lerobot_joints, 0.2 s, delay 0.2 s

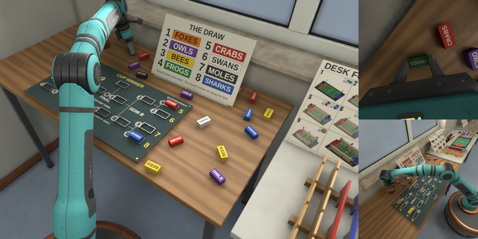R joints -44 37 61 -9 77 -113, 778 650 825, 16 -6 -98, -36 -93 0, 49. Camera 108 -400 1556, 49 51 -71, 72 -69 0
{"j1.pos": -44.3, "j2.pos": 37.4, "j3.pos": 60.7, "j4.pos": -9.3, "j5.pos": 77.4, "j6.pos": -112.9, "grip.pos": 44}

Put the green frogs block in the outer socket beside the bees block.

{"j1.pos": -45.5, "j2.pos": 36.0, "j3.pos": 59.9, "j4.pos": -9.7, "j5.pos": 81.1, "j6.pos": -105.7, "grip.pos": 35}
